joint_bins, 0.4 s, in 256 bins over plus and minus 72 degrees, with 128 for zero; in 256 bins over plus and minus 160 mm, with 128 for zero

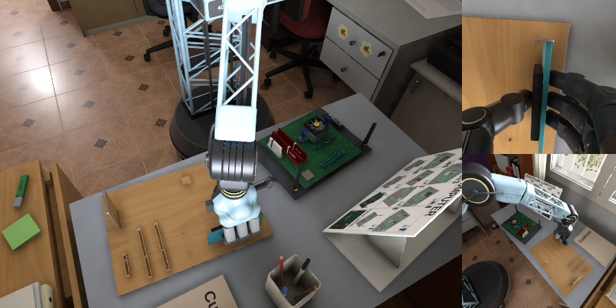R joints 18 63 -13 65 14 53 -27, 839 -352 808, 0 0 -100, 100 -8 0, 12, tips 0 -18 175, 30 17 178, 0 17 177, -30 17 178. Torso joints 504. Camera 1146 -508 1552, -55 27 -79, 45 89 -1

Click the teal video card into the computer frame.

128 127 128 128 128 128 128 0 128 128 128 128 128 128 128 128 128 128 128 128 128
